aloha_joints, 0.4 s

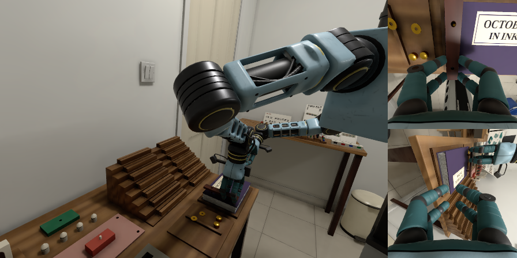R joints 33 24 -59 71 107 -63 -93, 407 32 90, -25 85 -47, -13 45 88, 12, tips 18 -14 131, 19 14 131, -19 14 131, -19 -14 131. L joints 41 72 -89 131 -134 68 4, 266 241 64, -1 0 -100, 43 -90 0, 16, tips 19 16 130, 19 -16 130, -19 -16 130, -19 16 130. Torso joints 813. Base. Camera -101 684 454, 78 -56 -28, -56 -83 8
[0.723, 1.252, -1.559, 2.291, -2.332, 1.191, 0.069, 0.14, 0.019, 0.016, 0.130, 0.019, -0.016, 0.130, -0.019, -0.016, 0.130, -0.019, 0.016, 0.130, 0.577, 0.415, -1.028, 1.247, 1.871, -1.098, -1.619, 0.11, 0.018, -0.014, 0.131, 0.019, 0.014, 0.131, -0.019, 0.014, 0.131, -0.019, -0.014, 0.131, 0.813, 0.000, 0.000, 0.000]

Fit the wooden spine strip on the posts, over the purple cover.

[0.707, 1.234, -1.567, 2.259, -2.352, 1.172, 0.070, 0.01, 0.019, 0.002, 0.124, 0.019, 0.007, 0.119, -0.019, 0.007, 0.119, -0.019, -0.007, 0.119, 0.577, 0.414, -1.028, 1.245, 1.871, -1.099, -1.619, 0.11, 0.018, -0.014, 0.131, 0.019, 0.014, 0.131, -0.019, 0.014, 0.131, -0.019, -0.014, 0.131, 0.813, 0.000, 0.000, 0.000]
